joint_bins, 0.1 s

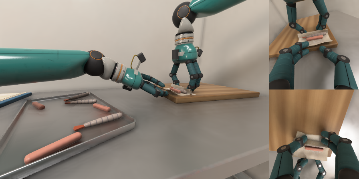R joints 135 84 -113 106 104 -77 -142, 497 -320 888, -1 -10 -100, -99 -11 2, 37, tips 0 -27 146, 12 27 146, -12 27 146. L joints 92 27 -62 81 109 -34 30, 502 -231 880, -6 -92 -38, -96 16 -25, 27, tips 0 23 145, 12 -22 147, -12 -22 147. Torso joints 381. Base. Head -18 12. Camera 183 -28 959, 93 -30 -21, -31 -95 0

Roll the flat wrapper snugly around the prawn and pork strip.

128 128 128 128 128 128 128 78 128 128 128 128 128 128 128 128 128 129 128 128 128 128 128 129 56 128 128 128 128 128 128 128 128 128 128 128 128 128 128 128
